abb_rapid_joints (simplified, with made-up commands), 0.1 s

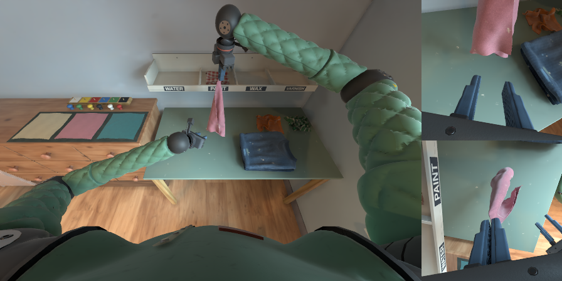R joints 82 33 -71 106 80 -100 140, 770 -46 1282, 14 5 -99, -93 -34 -15, 2. L joints 32 44 -61 134 14 -67 45, 615 48 1040, 68 -39 -62, -52 -85 -4, 30. Torso joints 868. Base. Head 0 52. Camera 140 1 1620, 61 0 -79, 0 -100 0
T_ROB_R: MoveAbsJ [81.8,32.6,-71.3,105.9,79.8,-99.8,140.1], v10, fine, tool0;
T_ROB_R: g_MoveTo 2.1;
T_ROB_L: MoveAbsJ [31.9,43.7,-60.8,133.9,13.5,-66.7,44.8], v10, fine, tool0;
T_ROB_L: g_MoveTo 30.5;
Set_torso [868.1];
Set_base [0.0,0.0,0.0];
Set_head [0.0,51.9];

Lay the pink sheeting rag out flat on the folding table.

T_ROB_R: MoveAbsJ [81.6,32.4,-71.0,105.6,79.8,-100.1,147.0], v20, fine, tool0;
T_ROB_R: g_MoveTo 1.4;
T_ROB_L: MoveAbsJ [30.8,41.4,-60.5,134.1,10.3,-69.9,47.6], v100, fine, tool0;
Set_torso [869.1];
